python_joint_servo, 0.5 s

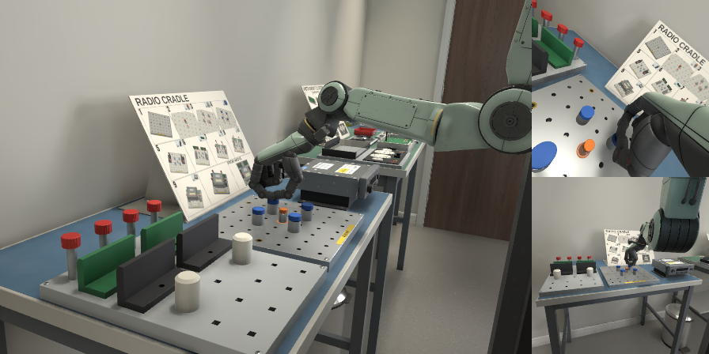R joints 72 0 96 18 -63 -30, 300 -436 869, 1 0 -100, 71 -71 1, 0, tips 21 49 126, 28 60 128, 8 54 77, -14 51 68. Torso joints 790. Base. Camera 737 384 1157, -44 -87 -24, -90 44 5
arm.servo_j([1.255, 0.004, 1.673, 0.314, -1.101, -0.527])
arm.gripper.move(0.000)
arm.move_thumb(0.021, 0.049, 0.126)
arm.move_index(0.028, 0.060, 0.128)
arm.move_middle(0.008, 0.054, 0.077)
arm.move_ring(-0.014, 0.051, 0.068)
torso.move(0.790)
base.move(0.000, 0.000, 0.000)

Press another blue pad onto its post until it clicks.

arm.servo_j([1.301, -0.097, 1.834, 0.326, -1.178, -0.553])
arm.move_thumb(0.023, 0.058, 0.123)
arm.move_index(0.027, 0.053, 0.126)
arm.move_middle(0.008, 0.054, 0.076)
